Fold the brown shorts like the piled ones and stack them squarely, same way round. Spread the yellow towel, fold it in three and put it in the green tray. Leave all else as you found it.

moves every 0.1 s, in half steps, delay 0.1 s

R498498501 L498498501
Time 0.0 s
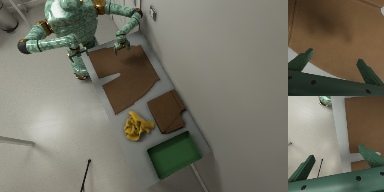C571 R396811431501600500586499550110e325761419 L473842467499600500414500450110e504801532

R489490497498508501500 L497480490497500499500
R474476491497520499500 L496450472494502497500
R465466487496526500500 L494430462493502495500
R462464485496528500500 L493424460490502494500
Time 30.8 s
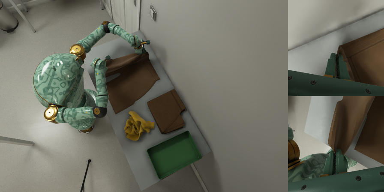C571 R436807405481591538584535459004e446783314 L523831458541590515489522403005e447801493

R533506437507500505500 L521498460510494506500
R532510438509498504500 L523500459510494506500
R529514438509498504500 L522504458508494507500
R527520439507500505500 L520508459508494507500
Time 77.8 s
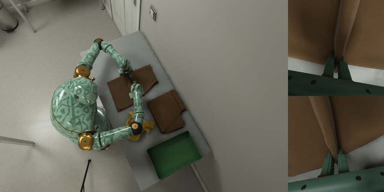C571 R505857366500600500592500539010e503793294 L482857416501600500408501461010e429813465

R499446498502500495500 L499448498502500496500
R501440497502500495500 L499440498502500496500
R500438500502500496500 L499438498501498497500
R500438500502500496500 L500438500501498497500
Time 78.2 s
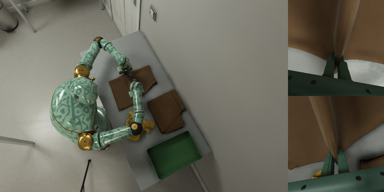C571 R506845366504600502592496539010e503786293 L482846416504600502408504461009e430807466

R502436499502500495500 L500438500502500495500
R502436499502500492500 L500436500504500491500
R502434499504500491500 L502436499506500490500
R503434498505500488500 L503434498505500488500
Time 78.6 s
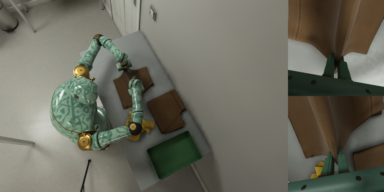C571 R506832366509600504591490539010e501777291 L483832417509599504409510460009e431799466

R505434497506500485500 L505434497505500488500
R505432497506500485500 L505434497507500487500e502454496
R507434496507500487500 L507434496507500487500e498448497
R507440496505500488500 L507440496507500487500e499452494
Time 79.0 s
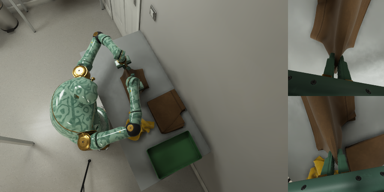C571 R507817365519598508590480539010e498768288 L484817416519598508410520461009e432790465

R503462498502500492500 L503462498504500491500
hold
hold
hold
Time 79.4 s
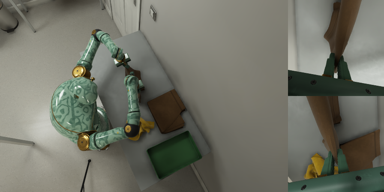C571 R508811365523597510589475538010e497765288 L484811416524597510411526462009e431786464

L499498498
hold
hold
R499498498
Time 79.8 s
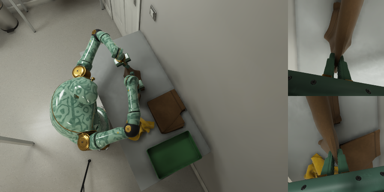C571 R508811365523597510589475538010e497765288 L485811416524597510411526462009e431786464

hold
hold
hold
hold
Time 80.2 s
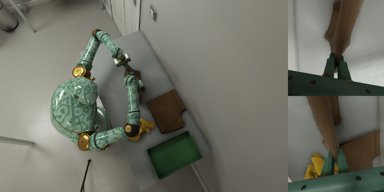C571 R508811365523597510589475539010e497765288 L485811416524597510411526462009e431786464

hold
hold
hold
hold
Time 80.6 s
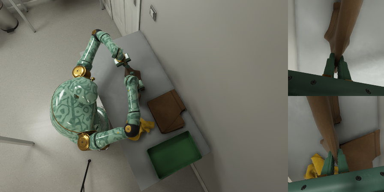C571 R508811365523597510589475538010e497765288 L485811416523597510411526462009e431786464

hold
hold
hold
hold
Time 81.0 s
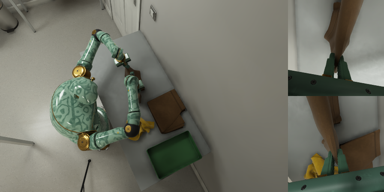C571 R508811365523597510589475538010e497765288 L485811416523597510411526462009e431786464

hold
hold
hold
hold
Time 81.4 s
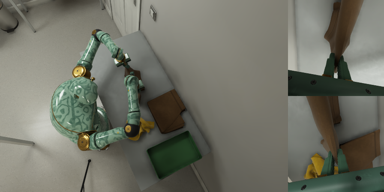C571 R508811365523597510589475538010e497765288 L485811416523597510411526462009e431786464

hold
hold
hold
hold
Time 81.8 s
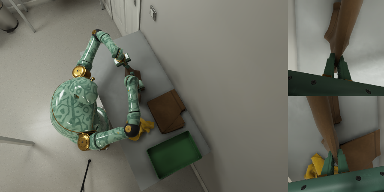C571 R508811365523597510589475538010e497765288 L485811416523597510411526462009e431786464

hold
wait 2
R501476497503500494500 L502476496502500495500
R506452494507500487500e496488493 L506452494505500488500e498464492
R513442490507500484500e490476483 L511442491507500484500e500458491
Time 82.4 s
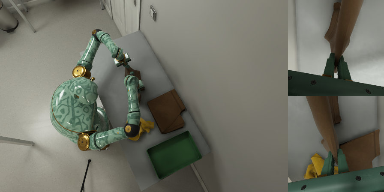C571 R508808365526596511588471538010e496764287 L485808415526596511412528462009e432783463

R523446487507500484500 L521446488506498483500e508462486
R533448486507500484500 L533448486506498483500e519462480
R544450484506498483500 L543448483508500482500e526464476
R554452481506498483500 L551452480508500482500
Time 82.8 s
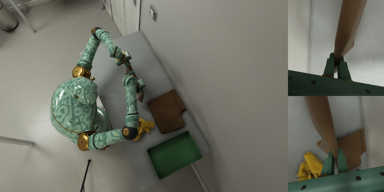C571 R514796362537591516584460537010e494759281 L491796413537591516416540463009e435775460

R559454478506500483500 L556454477506500483500
R560462475506500483500 L558462476506500483500
R560470475506500483500 L558470476508498482500
R556482477507498484500 L555482476506498483500
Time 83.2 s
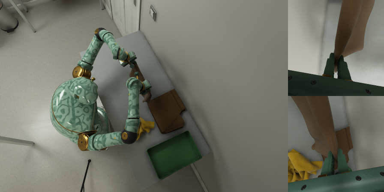C571 R527788358548585521578448535009e494757275 L503788408548585521422552465009e444770453

R553492477507498487500 L551490476506500485500
R551496476505500488500 L549496477505500488500
R548496475504500491500 L549498477504498491500
R548496475502498492500 L549496477504498491500e542510469
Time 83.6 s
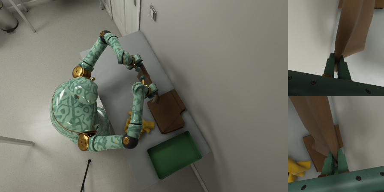C571 R539786353555580525572439533009e496761270 L515786403555580525428560466009e453771447

R551496476504498491500 L548496475506500490500
R552496475504498491500 L550498474506500490500
R551498473505500493500 L550498474504498491500
R551496473505500493500 L551498473504498491500
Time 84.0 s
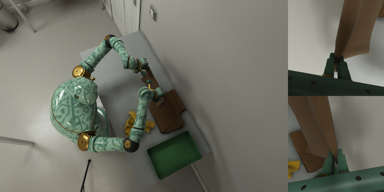C571 R549786348559576527569435533009e497763266 L525786398559576527431565468009e459772442

R551496473504498491500 L551498473504500491500
R553496472504498491500 L551498473504500491500
R553496472504498491500 L551496473504498491500
R554496469504500491500 L553496472506498490500
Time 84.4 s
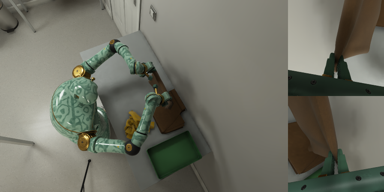C571 R563786342563571531564430531009e499768262 L538785391563572530436570469009e469775431

R554496469504500491500 L554496469506500490500e533522453
R555496471504498491500 L554498469504500491500e532524452
R557496470504498491500 L555498471504498491500
R556498468504498491500 L555496471506498490500
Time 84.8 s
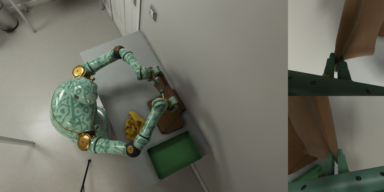C571 R575785335567566533559425530009e500772260 L550785385566567533440574470009e476779420

R555494467504500491500 L556494468506500490500e525520442
R556494466504500491500 L556496468504500491500
R557496467504498491500 L556498468504500491500
R550498471503498494500 L550498471506500490500
